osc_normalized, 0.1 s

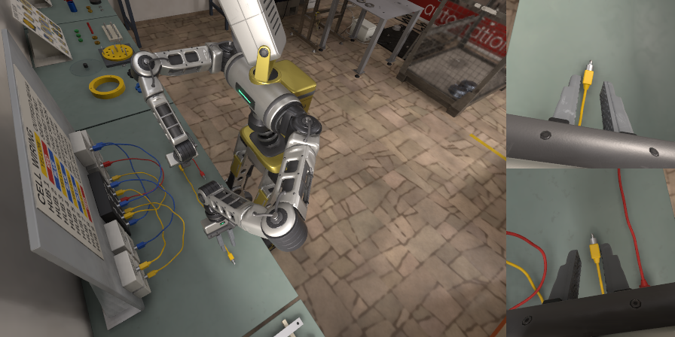R 335 -115 898, 0 -54 -84, -100 -1 0, 25. L 336 298 898, 0 53 -85, 100 -2 -1, 25. Base. Camera 486 563 1743, -37 -47 -80, -84 53 8

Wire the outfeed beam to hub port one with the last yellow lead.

[-0.003, 0.005, -0.029, 0.000, 0.000, 0.000, 0.54, -0.004, 0.010, -0.026, 0.002, -0.001, 0.005, 0.54, 0.000, 0.000, 0.000]
